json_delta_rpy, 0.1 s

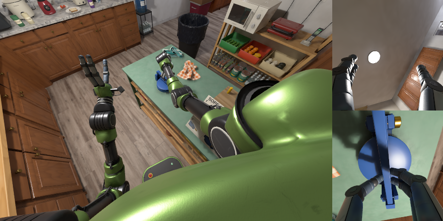R 761 -347 106, 10 12 -99, -25 96 9, 10, tips 0 -15 145, 12 11 146, -12 11 146. L 556 48 535, 61 -23 76, 72 -26 -65, 126, tips 0 75 145, 12 -74 147, -12 -74 147. Base. Camera 95 -30 818, 45 -22 -87, -43 -90 0

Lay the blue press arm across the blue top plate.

{"right": {"position": {"x": -0.9, "y": 0.4, "z": -1.5}, "rotation": {"roll": -0.1, "pitch": -0.2, "yaw": 0.0}, "grip": 0.00}}
